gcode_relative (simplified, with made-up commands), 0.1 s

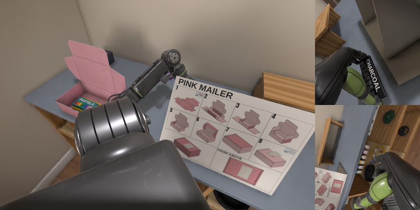R 316 -314 130, 11 99 -12, 83 -16 -53, 72, tips 15 -12 123, 15 106 123, 6 44 75, -10 41 66, -21 39 59. L 374 451 70, 0 0 -100, -64 77 0, 96, tips 15 17 120, 21 -107 124, 4 -106 125, -12 -102 122, -28 -101 104. Base. Head 66 48. Camera 52 72 579, 27 61 -74, 91 -41 0

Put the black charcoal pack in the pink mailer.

T1 G91 G1 X0.0 Y0.0 Z0.0 A0.0 B0.0 C0.0 S71.7
T2 G91 G1 X-22.6 Y3.7 Z6.2 A-0.4 B0.0 C2.6 S93.8
